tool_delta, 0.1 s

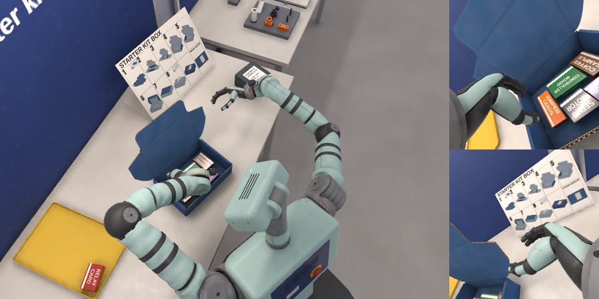R -19 1158 896, -72 28 -64, -59 25 77, 50, tips 13 8 105, 18 71 105, 4 71 105. L -154 1219 584, -4 100 3, 78 5 -62, 47, tips 12 -9 105, 17 -68 105, 3 -69 105. Base. Camera 2137, 0 86 51, 100 0 0

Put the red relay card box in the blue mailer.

R501500501500500500499t500500500i501500500m500500500 L455488502500500496519t500510500i500490500m500490500 B500500500
